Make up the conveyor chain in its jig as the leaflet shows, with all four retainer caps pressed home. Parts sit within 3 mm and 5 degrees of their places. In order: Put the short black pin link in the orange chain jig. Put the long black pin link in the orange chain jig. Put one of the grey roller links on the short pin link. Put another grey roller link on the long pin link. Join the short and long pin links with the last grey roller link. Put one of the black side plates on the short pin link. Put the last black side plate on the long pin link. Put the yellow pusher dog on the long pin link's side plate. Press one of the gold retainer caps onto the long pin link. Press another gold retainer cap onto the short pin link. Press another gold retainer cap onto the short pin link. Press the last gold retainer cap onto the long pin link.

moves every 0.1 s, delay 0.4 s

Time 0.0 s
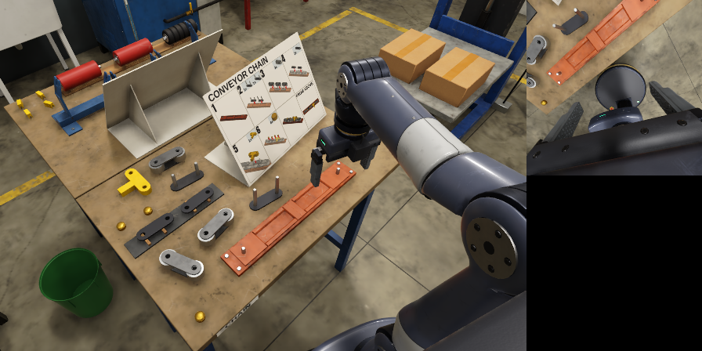C550 R541647371500600500592500540110e564573292

hold
B504499505
B513497518
R500500501 B525494534
B536492549
B544491560
B549491567
B549491567
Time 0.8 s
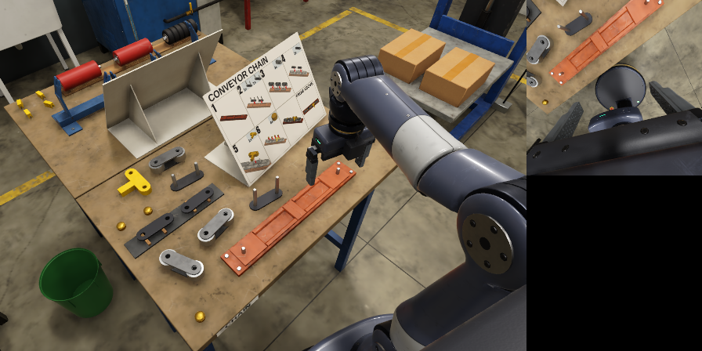C550 R537647373500600500590500543110e563573294

B545491562
B539492554
B528494539
B516496523
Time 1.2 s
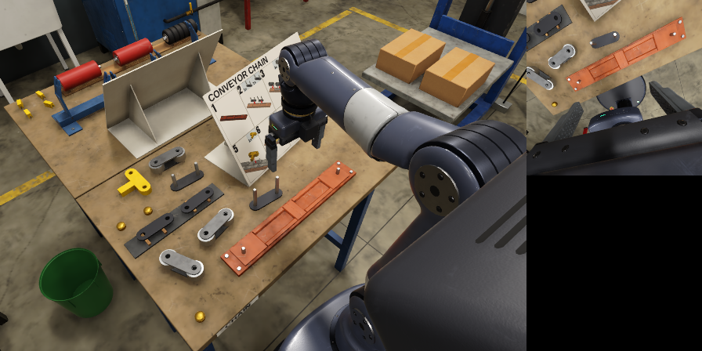C550 R515647385500600500581500559110e556573310

hold
hold
hold
hold
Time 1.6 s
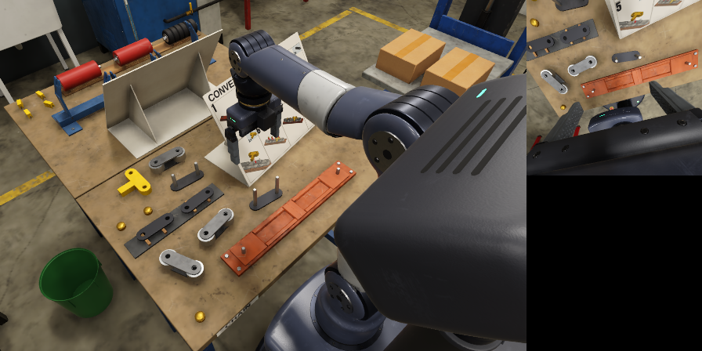C550 R497647391500600500572500569110e546573323

R494506504
R487512507500501500500
R479519512500502500500
R473523516500502500500
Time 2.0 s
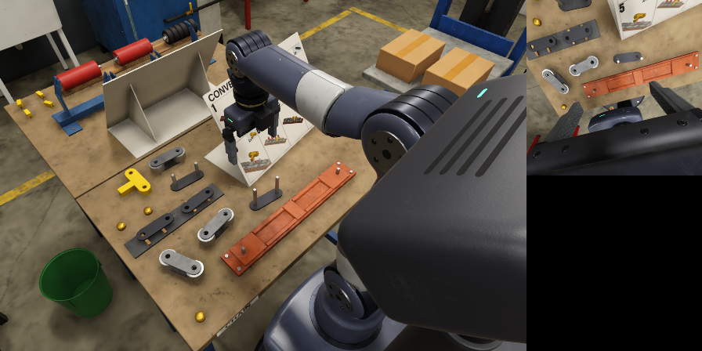C550 R495647390500600500571500570110e545573324

R467529520500502500500
R464532523500502500500
R463533523500503501500
R463532521
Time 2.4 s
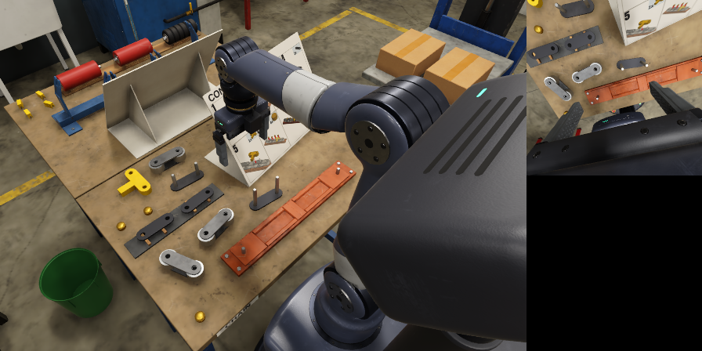C550 R488653394500600500572500569110e541574329

R464531521501502501500
R464531522501503500500
R465531522500503500500
R465533523500502501500
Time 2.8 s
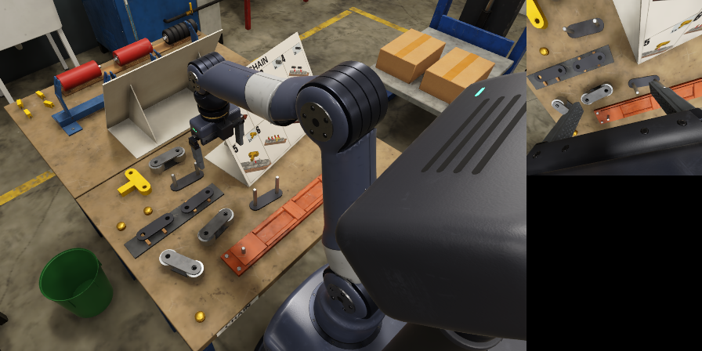C550 R472667403501600499575500566110e527578344

R469530520501502501500
R472525517501502501500
R479519514
R485514511500501501500
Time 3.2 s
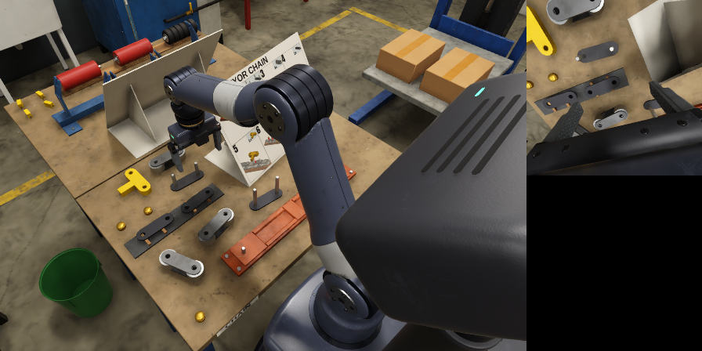C550 R458679411501600499577500564110e513588356

R491509507
R496505504
hold
hold
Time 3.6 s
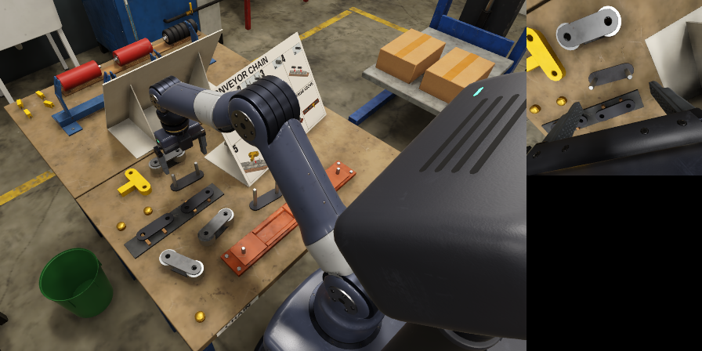C550 R445692420501600500579500562110e502599365

R501499500
hold
hold
hold
R501498499
